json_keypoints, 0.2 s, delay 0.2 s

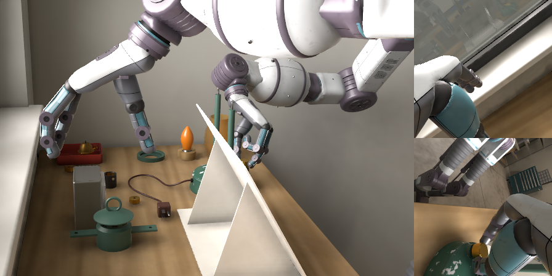R 448 -288 77, 31 35 -88, -74 68 1, 11, tips 21 36 153, 23 80 154, 9 55 91. L 784 271 309, 0 0 -100, -100 0 0, 119, tips 21 14 152, 30 -130 154, 6 -130 154. Base. Camera 724 1145 598, -11 -95 -30, -99 11 3
{"right": {"points": [409.9, -330.2, 182.6, 459.2, -298.7, 76.6, 436.2, -277.6, 76.8], "thumb": [21.5, 35.6, 152.8], "index": [23.2, 79.9, 154.2], "middle": [9.0, 54.6, 91.0]}, "left": {"points": [783.3, 270.9, 429.0, 714.3, 270.9, 308.7, 853.3, 270.8, 309.3], "thumb": [21.4, 13.6, 151.9], "index": [29.9, -129.7, 153.6], "middle": [5.8, -130.2, 154.5]}, "base": [0.0, 0.0, 0.000]}

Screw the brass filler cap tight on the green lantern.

{"right": {"points": [400.8, -319.0, 183.6, 453.0, -295.6, 77.7, 441.6, -279.1, 77.6], "thumb": [23.5, 57.1, 146.4], "index": [26.2, 58.7, 147.1], "middle": [9.0, 53.8, 84.7]}, "left": {"points": [783.5, 271.1, 429.3, 714.5, 271.1, 309.0, 853.5, 271.0, 309.6], "thumb": [21.4, 13.5, 151.9], "index": [29.9, -129.6, 153.6], "middle": [5.8, -130.1, 154.5]}, "base": [-0.1, 0.0, 0.000]}
